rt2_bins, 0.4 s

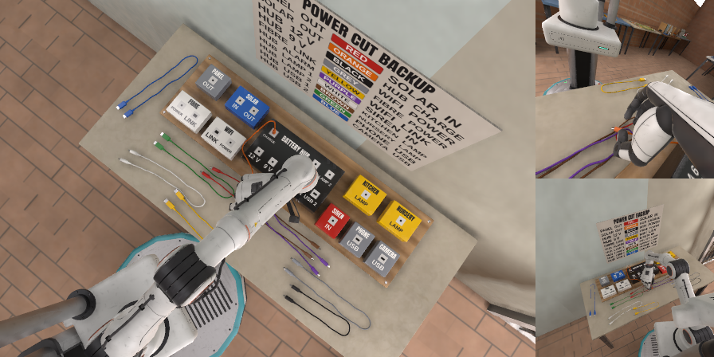R 527 137 42, -13 -22 -97, -86 51 0, 13, tips 24 42 154, 25 91 156, 9 62 105, -14 57 94, -30 55 84. Base. Camera 529 49 1277, 7 13 -99, 86 -51 0

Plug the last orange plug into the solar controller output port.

0 128 127 124 135 124 130 230 128 128 128 128 128 128 128 128 128 128 128 128 128 128 128 128 128 128
